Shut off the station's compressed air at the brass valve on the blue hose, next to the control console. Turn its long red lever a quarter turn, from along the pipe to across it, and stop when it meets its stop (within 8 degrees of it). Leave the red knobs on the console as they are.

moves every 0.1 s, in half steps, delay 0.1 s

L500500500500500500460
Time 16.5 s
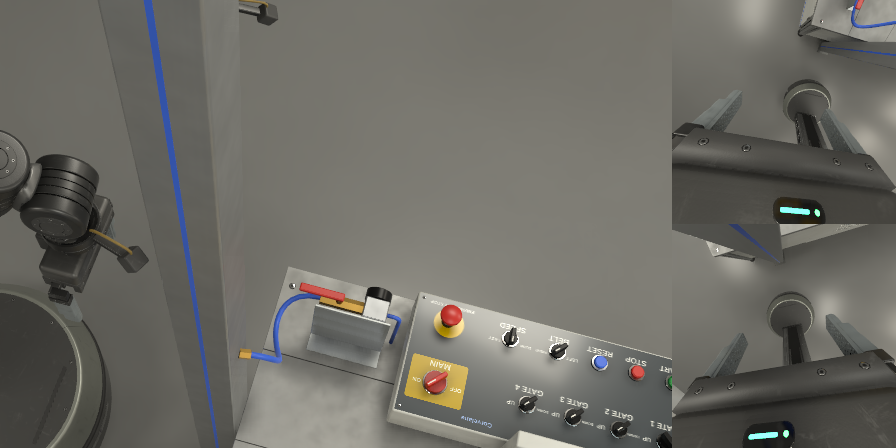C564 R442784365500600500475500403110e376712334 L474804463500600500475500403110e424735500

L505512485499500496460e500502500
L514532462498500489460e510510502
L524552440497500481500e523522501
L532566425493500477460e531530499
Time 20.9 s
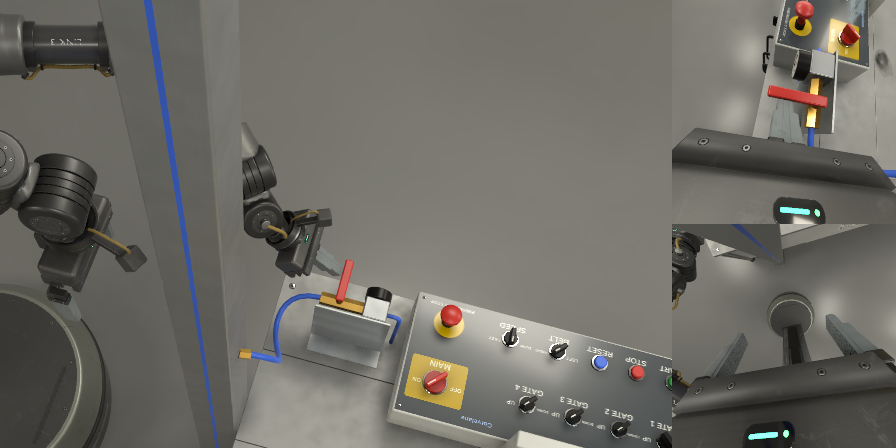C564 R441784366500600500476500403110e376712334 L531888415568571482475500403000e459804474

hold
L490484507499498499540e500480511
L467466511499498499540
L437448514500500500540
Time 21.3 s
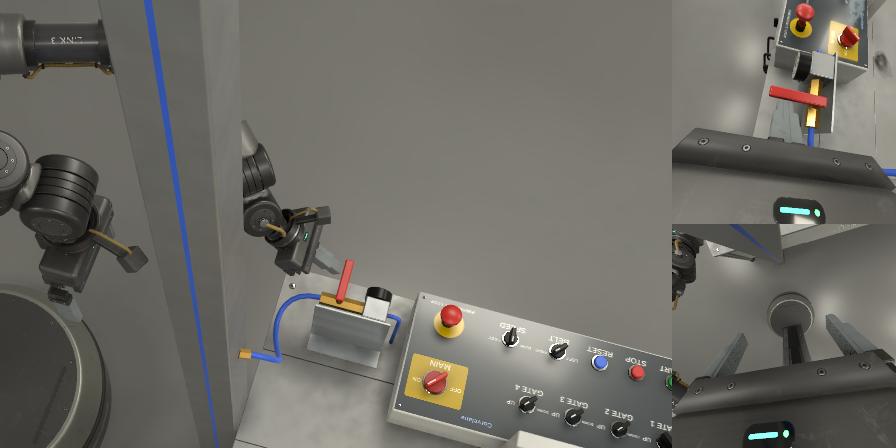C564 R442785365500600500475500403110e376712334 L528885416568571482476499403004e459801477

L420438519501500499540
L414430522501500499540e488450549
L414436522500500500540e487444539
L428444517500500500540e489450526
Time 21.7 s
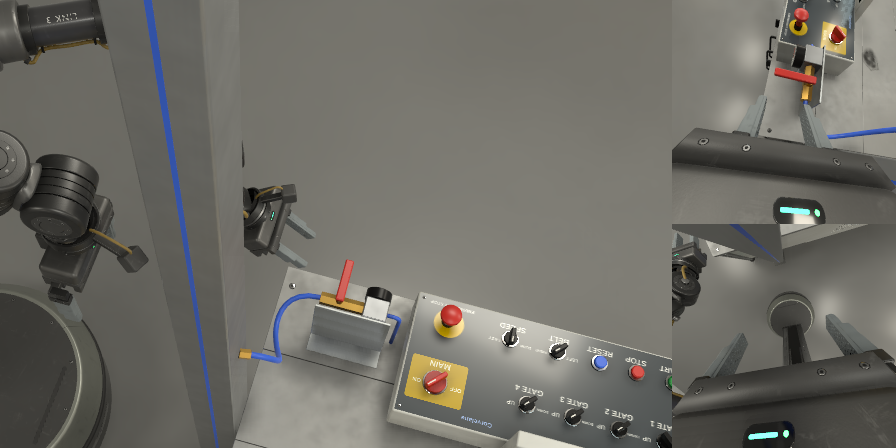C564 R441784366500600500475500403110e376712334 L512872420569570482475500403062e456791487

L444458513501500501540e491468519
L469476507501500501534e495480507
Le499492501
hold
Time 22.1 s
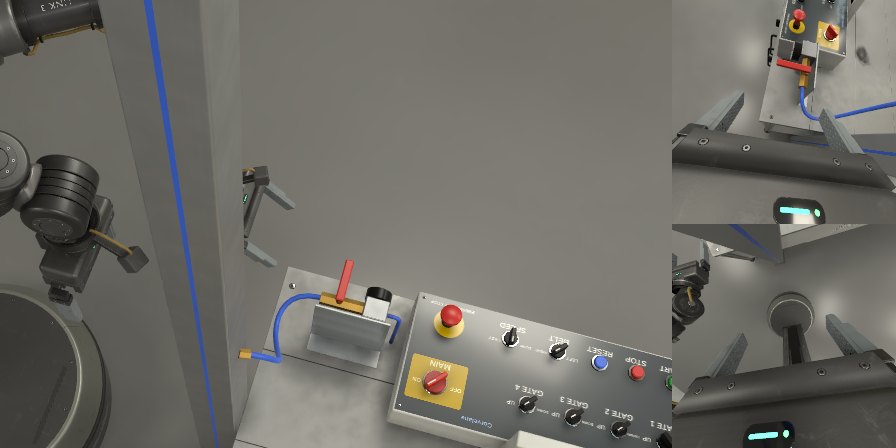C564 R442784365500600500475500403110e376713334 L504866421569570482475500403110e455786490

L500500500
hold
hold
hold
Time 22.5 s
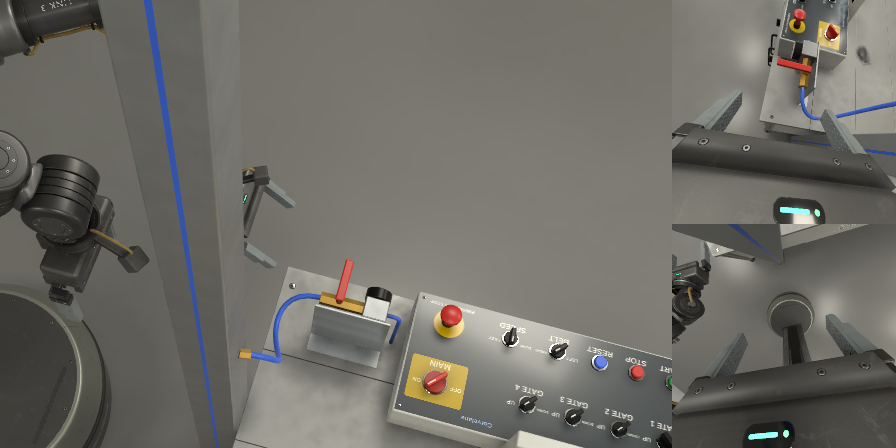C564 R442784365500600500475500403110e376713334 L504867422569571483475500403110e455786490

hold
L500500500
hold
hold
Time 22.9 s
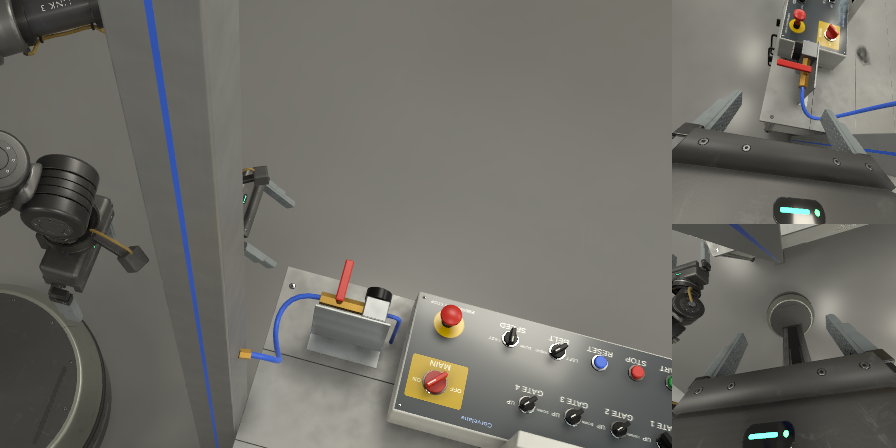C564 R442784365500600500475500403110e376713334 L504867422569571483475500403110e455786490

hold
hold
hold
hold
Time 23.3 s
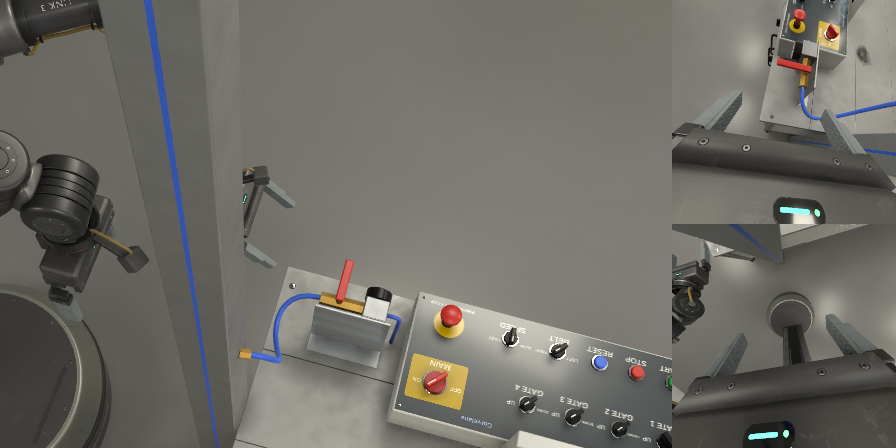C564 R442784365500600500475500403110e376713334 L504867422569571483475500403110e455786490

hold
hold
hold
hold
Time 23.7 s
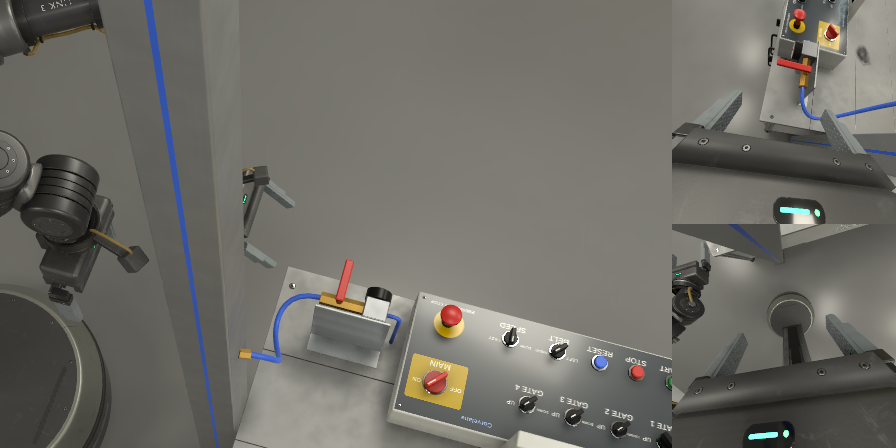C564 R442784365500600500475500403110e376713334 L504867422569571483475500403110e455786490

done
